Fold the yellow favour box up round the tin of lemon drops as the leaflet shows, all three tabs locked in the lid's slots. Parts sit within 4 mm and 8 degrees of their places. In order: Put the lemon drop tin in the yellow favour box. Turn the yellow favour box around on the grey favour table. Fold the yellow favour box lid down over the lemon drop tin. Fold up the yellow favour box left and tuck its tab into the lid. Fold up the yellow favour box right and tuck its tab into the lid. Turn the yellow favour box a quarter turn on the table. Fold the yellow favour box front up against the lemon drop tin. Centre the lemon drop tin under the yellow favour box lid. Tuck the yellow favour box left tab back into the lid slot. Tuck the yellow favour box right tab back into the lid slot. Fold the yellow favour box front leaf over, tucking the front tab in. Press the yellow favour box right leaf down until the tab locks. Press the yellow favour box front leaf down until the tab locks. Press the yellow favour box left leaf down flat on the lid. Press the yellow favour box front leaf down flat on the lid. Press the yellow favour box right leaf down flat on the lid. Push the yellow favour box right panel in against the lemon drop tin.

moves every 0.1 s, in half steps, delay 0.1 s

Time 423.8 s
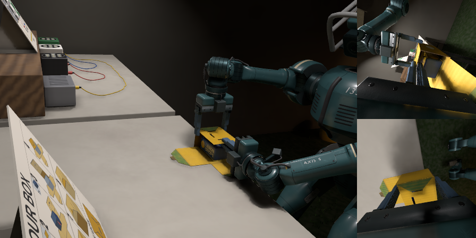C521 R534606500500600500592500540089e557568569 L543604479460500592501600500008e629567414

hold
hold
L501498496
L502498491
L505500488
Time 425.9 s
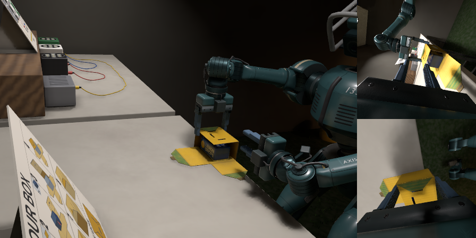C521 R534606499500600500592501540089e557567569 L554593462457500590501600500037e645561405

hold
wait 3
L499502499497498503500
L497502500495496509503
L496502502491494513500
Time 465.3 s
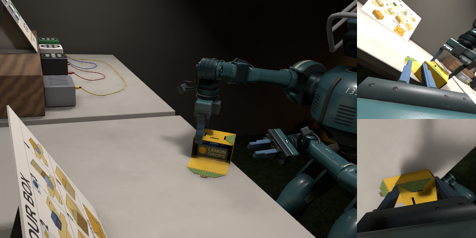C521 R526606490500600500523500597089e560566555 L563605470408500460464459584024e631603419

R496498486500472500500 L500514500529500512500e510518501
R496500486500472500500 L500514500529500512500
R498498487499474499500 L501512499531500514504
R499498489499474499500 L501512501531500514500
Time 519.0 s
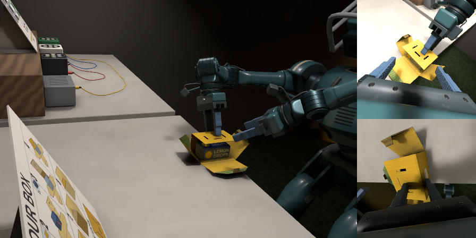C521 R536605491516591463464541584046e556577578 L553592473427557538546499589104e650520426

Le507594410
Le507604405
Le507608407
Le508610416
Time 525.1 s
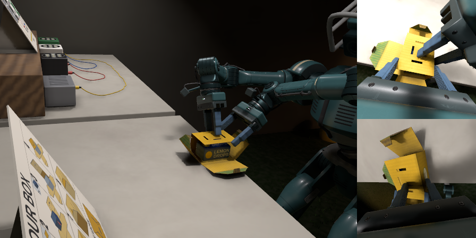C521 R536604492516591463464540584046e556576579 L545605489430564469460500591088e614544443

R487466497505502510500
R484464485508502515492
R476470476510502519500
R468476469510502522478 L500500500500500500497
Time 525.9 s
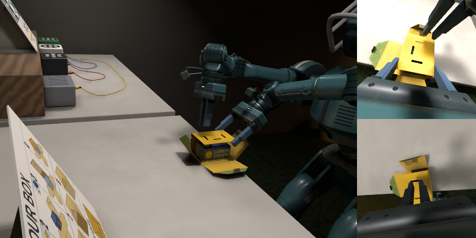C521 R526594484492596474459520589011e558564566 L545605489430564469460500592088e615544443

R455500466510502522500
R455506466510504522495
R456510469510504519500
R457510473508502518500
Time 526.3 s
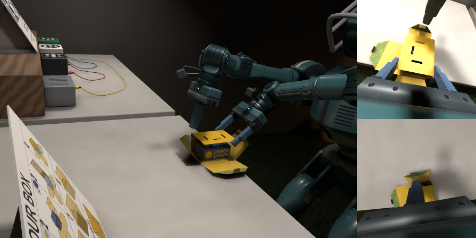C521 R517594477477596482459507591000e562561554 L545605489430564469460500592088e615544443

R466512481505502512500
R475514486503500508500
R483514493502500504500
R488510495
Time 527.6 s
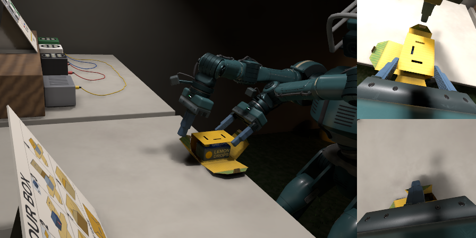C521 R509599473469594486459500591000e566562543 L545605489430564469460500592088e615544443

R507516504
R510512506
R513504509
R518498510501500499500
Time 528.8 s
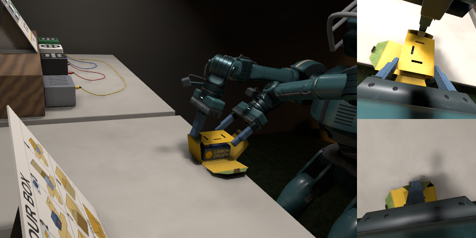C521 R519600477472595487459500591000e561562553 L545605489430564469460500592088e614544443

R515504508501500496500
R512504505501500496500
R507502501
R503500500501500499500
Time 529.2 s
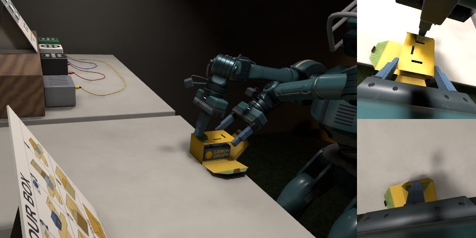C521 R522600479475596488459501591000e561563555 L545605489430564469460500592088e614544443

hold
R500500500
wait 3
R501498501
R504498501
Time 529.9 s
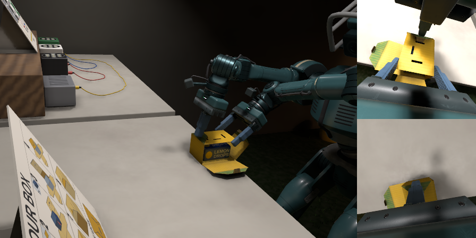C521 R522600479475596489459500591000e561563555 L545605489430564469460500592088e614544443

R506496500 L501498499
R506498500
R507498501501500499500 L501500499
R506500502
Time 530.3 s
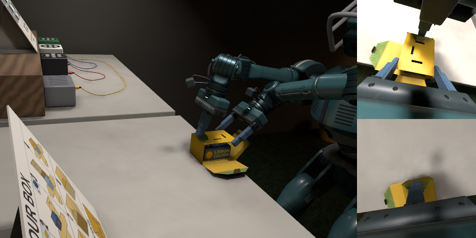C521 R524600479475596489460500591000e561562555 L545605489430564469460500592088e615544442

R504502501500500497500
R501502501500500497500
R500502500
R500502500501500499500
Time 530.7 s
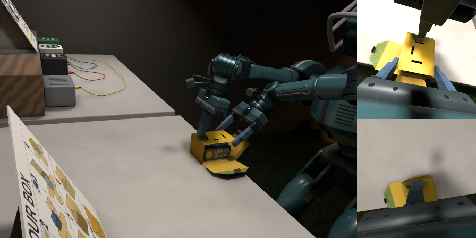C521 R524600479477597489460501591000e561563555 L545605489430564469460500592088e615544442

hold
hold
hold
hold
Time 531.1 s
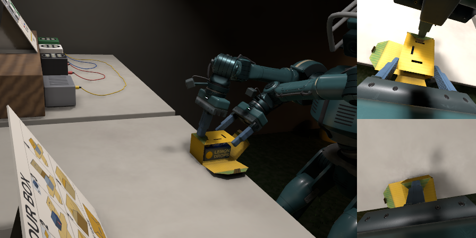C521 R524600479477597489460500591000e561563555 L545605489430564469460500592088e615544442

R501500501
hold
R501502501
R501504501501500499500
R503504500
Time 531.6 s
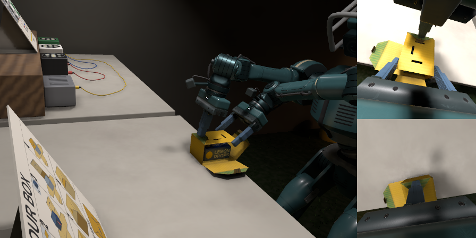C521 R524600480477597490460500591000e561563555 L545605489430564469460500592088e615544442

R503504500
R503504500501500499500
R504506501
R503506500500500497500
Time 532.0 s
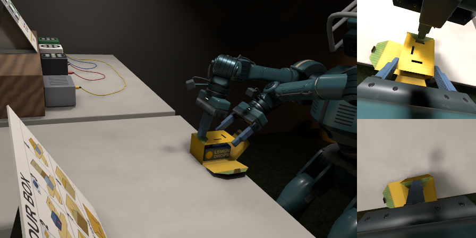C521 R525601480478597490460500591000e561563555 L545605489430564469460500592088e614544442

hold
R500504500
R500506500
R500506500501500499500
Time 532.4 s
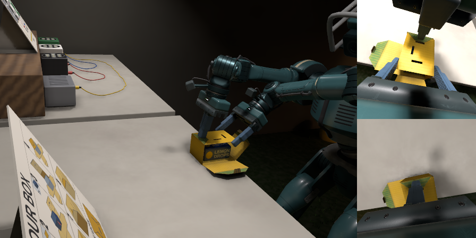C521 R525602480479597490460501591000e561563555 L545605489430564470460499592088e615544442

hold
hold
hold
R500502500
R499500501499500501500
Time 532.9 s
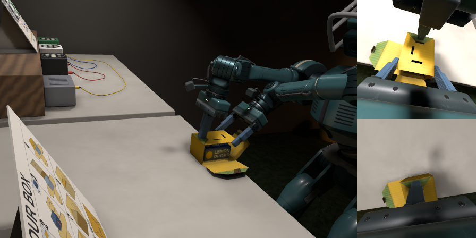C521 R525602480480597491460500591000e561564554 L545605489430564470460499591088e615544442

R499498501
R499496501500500503500
R501494499
hold
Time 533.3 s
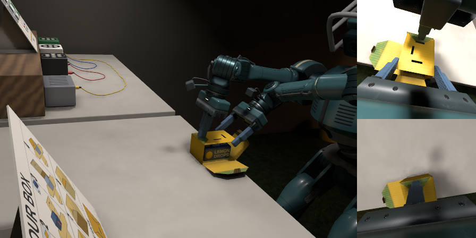C521 R525601480478597490459500591000e561563555 L545605489430564469460500592088e615544442

hold
hold
R500498500500500500514
R500496500500500497511
R503492500501500496500
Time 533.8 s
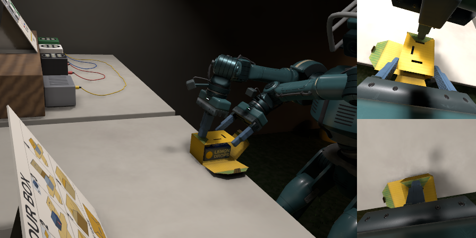C521 R525601480478597490460500591002e561563555 L545605489430564469460500592088e615544442

R503490500502500494513
R504492501504500493500
R506494502504500490526
R507496504504500490500
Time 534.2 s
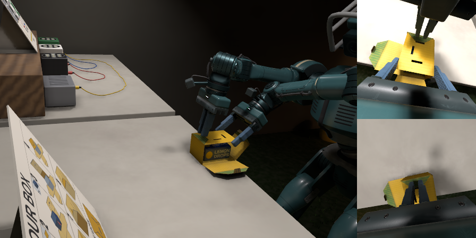C521 R526599480482598492460500591011e561562553 L545605489430564469460500592088e615544442

R507498504504500490538
R509498502505500491500
R510500504506500490533
R510500506505500488500
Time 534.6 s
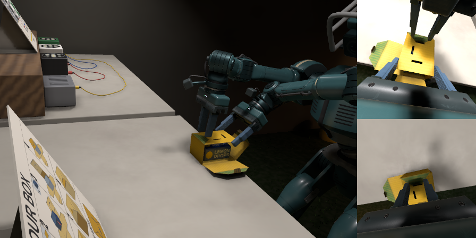C521 R528599480490599495460500591045e563562549 L545605489430564469460500592088e615544442

R512500508504500490529
R515500508504500490500
R515500508505500491524
R512502508
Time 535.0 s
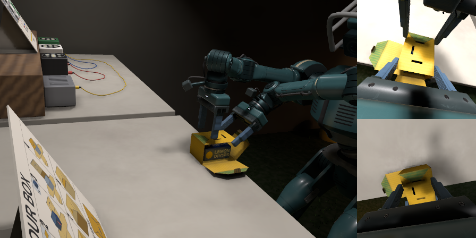C521 R530599482497600498460501591077e563562549 L545605489430564469460500591088e615544442

R510504506503500497514
R510504506
R509504505
R504502504
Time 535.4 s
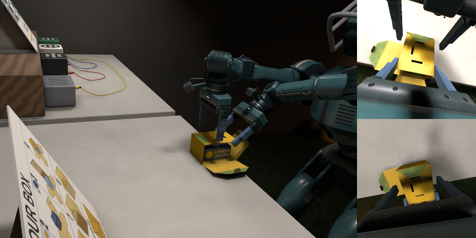C521 R532599483500600500460500591100e563562550 L545605489430564469460500591088e615544442

R503502503
hold
R501502501500500500505
hold
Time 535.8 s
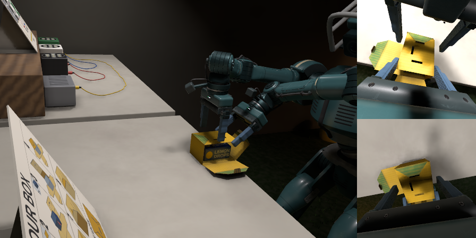C521 R533600484500600500460500591100e562563551 L545605489430564469460500591088e615544442

R500500500
hold
hold
R500502500
R501506499
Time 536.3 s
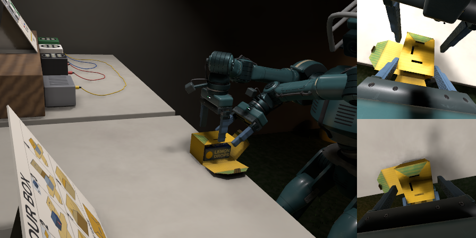C521 R533600484500600500460500591105e562563551 L545605489430564469460500591088e615544442

R501512499500500500503
R500516500
R499518499500500500494
R500518497
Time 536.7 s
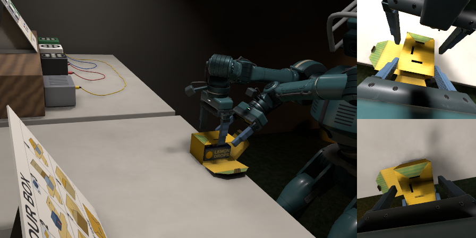C521 R533602484500600500460500591107e562564551 L545605489430564469460500591088e615544442

R500514497
R501510499
R500506500
hold
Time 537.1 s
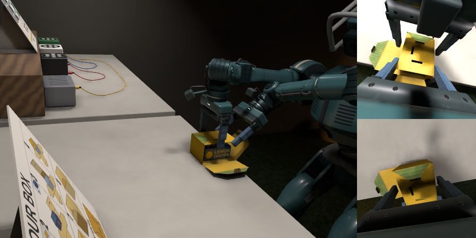C521 R533605483500600500459500591102e562566551 L545605489430564469460500591088e615544442

hold
hold
R500500500500500500497
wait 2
R500500500500500500497
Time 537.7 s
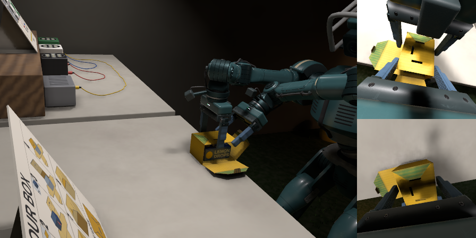C521 R533605483500600500460500591099e562566551 L545605489430564469460500591088e615544442

hold
R500500500500500500497
hold
R500500500500500500497
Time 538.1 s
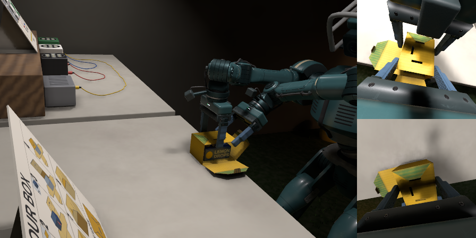C521 R533605483500600500460500591093e562566551 L545605489430564469460500591088e615544442

hold
R501500499499500499497
hold
hold
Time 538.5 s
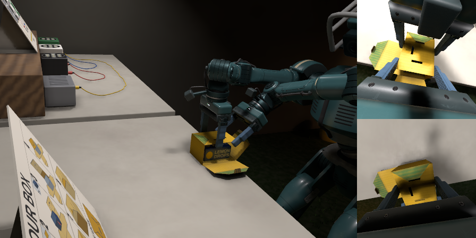C521 R533605483500600500460500591089e562566551 L545605489430564469459500591088e614544442

hold
hold
L499500501500500500511
hold
hold
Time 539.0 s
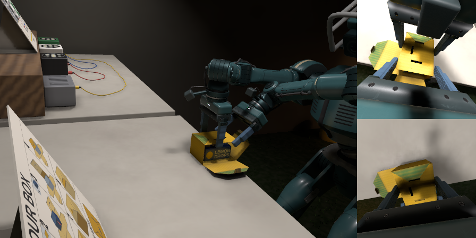C521 R533605483500600500460500591089e562566551 L545605489430564469459500591098e614544443

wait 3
L503498500
L506494502
L513488506
L519482509501500501496
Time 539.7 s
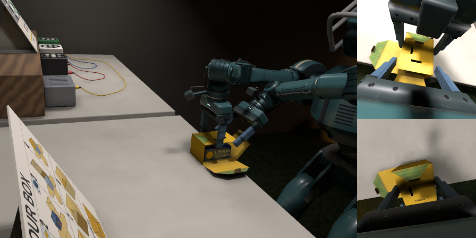C521 R533605483500600500460500591089e562566551 L546604489430564469459500591099e615543443

L525476511499500504500
L526472513498500506494
L529472515496500507500e509474511
Re500492503 L529474515495500509487
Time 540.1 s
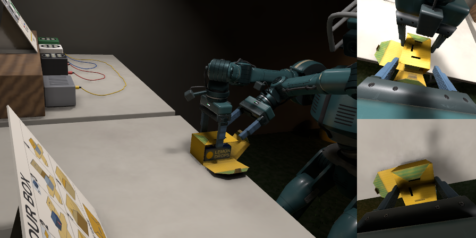C521 R533605483500600500460500591089e562566551 L551599492428562469459499591089e616540443

L526482513495500509500
L522490509496500510482
L522494506496500510500
L523496507496500510482
